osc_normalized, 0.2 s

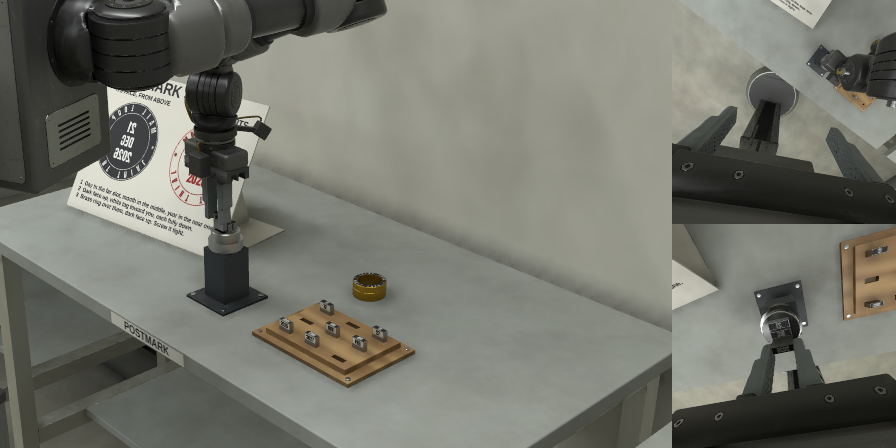R 389 -199 162, 0 0 -100, -39 -92 0, 24. L 313 -50 510, 0 0 -100, 0 -100 0, 110. Camera -1116 -1026 890, 85 35 -40, 38 -92 1

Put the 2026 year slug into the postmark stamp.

[0.003, 0.001, -0.013, 0.000, 0.000, 0.000, 0.61, 0.000, 0.000, 0.000, 0.000, 0.000, 0.000, -1.00]
